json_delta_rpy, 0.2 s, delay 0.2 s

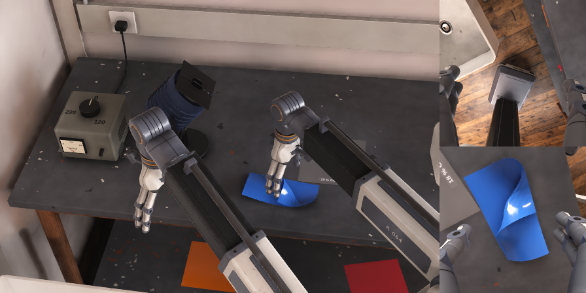R 631 -177 77, -2 3 -100, -35 94 3, 106, tips 0 -62 146, 12 62 147, -12 62 148. L 615 189 259, 0 0 -100, 28 -96 0, 126, tips 0 75 145, 12 -74 147, -12 -74 147. Camera -282 581 1453, 59 -36 -73, -57 -82 -6

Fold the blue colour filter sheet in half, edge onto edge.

{"right": {"position": {"x": -5.1, "y": 0.6, "z": -1.1}, "rotation": {"roll": 0.3, "pitch": 0.3, "yaw": -5.5}, "grip": 0.91}}
